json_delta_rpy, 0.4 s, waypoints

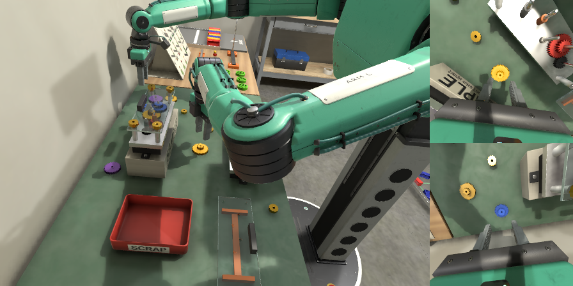R 768 -224 134, 1 0 -100, 0 100 0, 46. L 523 5 79, 0 0 -100, -57 82 0, 37. Base. Camera 519 657 552, -5 -79 -62, -99 -2 10

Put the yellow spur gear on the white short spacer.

{"right": {"position": {"x": -0.1, "y": -0.1, "z": -0.1}, "rotation": {"roll": -0.1, "pitch": 0.0, "yaw": 0.0}}, "left": {"position": {"x": 0.1, "y": -0.8, "z": -34.6}, "rotation": {"roll": -0.1, "pitch": -0.3, "yaw": 0.0}}}
